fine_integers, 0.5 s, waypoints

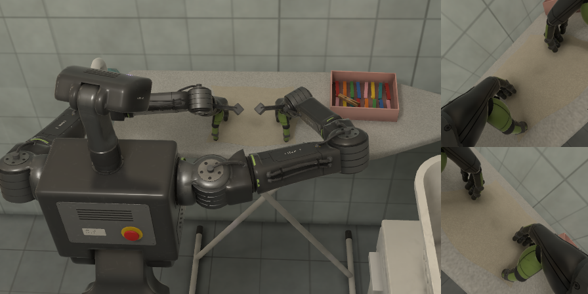R 497 -377 894, 1 1 -100, 98 21 1, 68, tips 14 4 124, 21 86 125, 4 88 125, -13 88 122, -27 88 109. L 496 -189 894, 1 0 -100, -98 21 -1, 69, tips 15 -4 124, 21 -87 126, 4 -89 125, -12 -87 121, -27 -87 109. Camera -913 -367 2268, 69 9 -72, 8 -100 -5
49687,-37690,89397,-19679,-24452,-233,6816,1444,392,12439,2094,8608,12520,431,8809,12515,-1252,8760,12167,-2741,8818,10916,49610,-18865,89402,-19683,24373,-127,6877,1504,-437,12449,2089,-8737,12565,397,-8891,12532,-1245,-8696,12119,-2706,-8677,10931

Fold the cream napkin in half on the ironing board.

48936,-37566,88949,-19712,-24426,-293,5135,1483,1183,12410,2091,7611,12519,421,7966,12513,-1249,7809,12167,-2738,7817,10913,48841,-18998,88853,-19642,24330,-142,5338,1501,-1201,12414,2085,-7981,12563,401,-8075,12514,-1243,-7737,12119,-2753,-7721,10906
